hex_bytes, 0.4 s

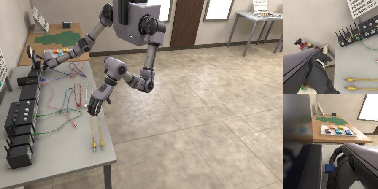R -817 872 1578, -47 88 0, 5 3 100, 6, tips 12 31 107, 22 59 110, 5 45 63, -12 43 56, -28 40 51. L -173 636 783, 0 100 0, 72 0 70, 96, tips 15 12 123, 26 -106 124, 5 -106 125, -16 -106 122, -40 -102 103. Base. Camera 897, 4 57 82, 100 -6 0

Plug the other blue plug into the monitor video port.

80C8067FA800800800FFF800800800800800800800800800800800800800800800800800800800800800000800800800800800800800800800800800800800800800800800800
